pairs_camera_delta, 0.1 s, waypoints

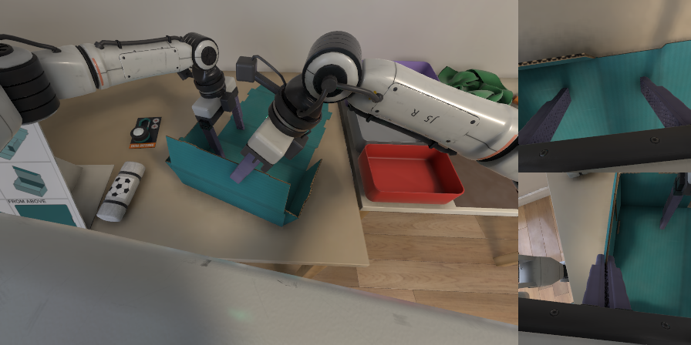R -39 3 458, -47 47 74, 41 -63 66, 2. L -83 -97 684, 15 58 80, 42 -77 48, 110. Base. Head 12 58. Camera 544, 0 -53 -85

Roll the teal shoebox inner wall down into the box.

R: position x=+5 y=-7 z=+11 rotation rx=-10.0 ry=-4.0 rz=+2.4 grip=-1 | L: position x=+0 y=+8 z=+10 rotation rx=+0.3 ry=+0.5 rz=+0.0 grip=-1 | base forward=+1 left=+0 turn_left=+0.0 | head pan=+0.4 tilt=-0.1
